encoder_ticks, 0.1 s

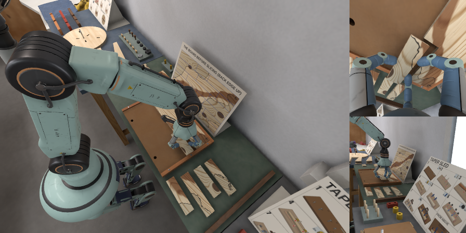R joints 13 3 114 -3 53 -18, 367 -106 38, -5 -8 -100, 99 13 -6, 44, tips 0 -32 133, 25 15 132, -24 15 132. Torso joints 139. Base. Camera 208 -352 693, 23 49 -84, 90 -44 0
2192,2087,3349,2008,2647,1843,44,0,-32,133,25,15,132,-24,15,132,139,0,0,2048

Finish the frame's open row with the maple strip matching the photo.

2190,2093,3354,2004,2633,1849,29,0,-26,131,24,10,130,-23,11,130,139,0,0,2048
